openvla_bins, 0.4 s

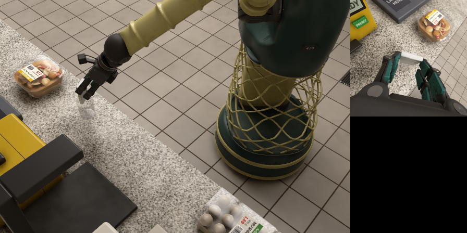R -293 -100 1250, -56 43 71, 26 -72 64, 49. Camera 1821, 1 -66 -75

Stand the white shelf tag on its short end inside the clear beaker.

128 132 133 128 128 128 45
